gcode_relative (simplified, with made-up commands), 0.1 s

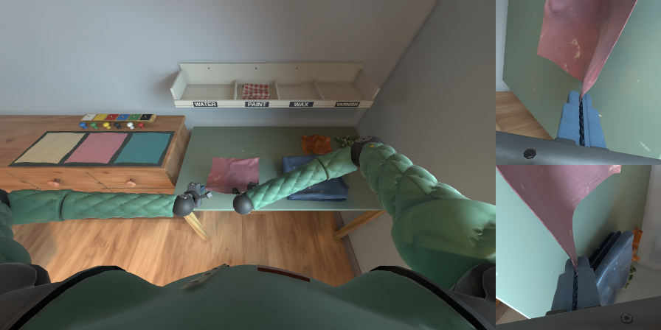R 572 -62 854, 68 -40 -61, 66 0 75, 2. L 570 242 859, 75 -10 -66, -66 0 -75, 2. Base. Head 0 52. Camera 138 4 1620, 61 0 -79, 0 -100 0

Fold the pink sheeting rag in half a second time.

T1 G91 G1 X-8.3 Y0.4 Z-6.4 A0.0 B-1.3 C0.0 S0.4
T2 G91 G1 X-7.8 Y-0.1 Z-7.1 A0.0 B-1.3 C0.0 S0.0
